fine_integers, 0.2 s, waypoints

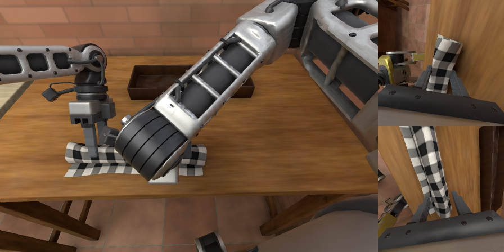R 326 -54 68, 46 -16 -87, 83 -28 49, 53. L 414 110 38, -56 19 -80, 76 -26 -60, 44. Base. Head -19 50. Camera 113 -25 416, 60 -21 -77, -32 -95 0
32618,-5434,6850,21959,15688,4119,5286,41395,11045,3816,-20942,-15023,4925,4440,0,0,0,-3294,8806

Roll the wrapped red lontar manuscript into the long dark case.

32576,-5402,7360,23131,16517,2959,5741,40703,11273,3637,-22475,-16128,3520,3437,-29,0,4,-3291,8804
